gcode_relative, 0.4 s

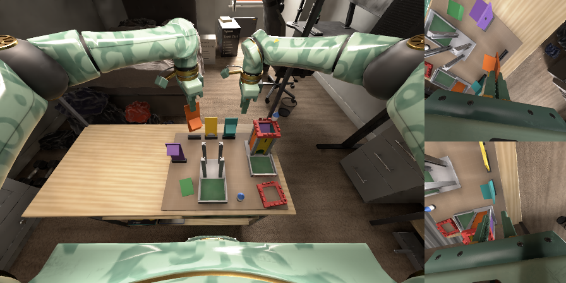R 583 -126 215, 2 0 -100, 100 1 2, 26. L 547 73 248, 2 0 -100, 89 45 2, 3. Base. Head 0 53. Camera 133 0 587, 60 0 -80, 0 -100 0

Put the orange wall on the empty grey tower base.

T2 G91 G1 X-57.5 Y-18.2 Z65.4 A0.0 B0.5 C32.3 S0.0
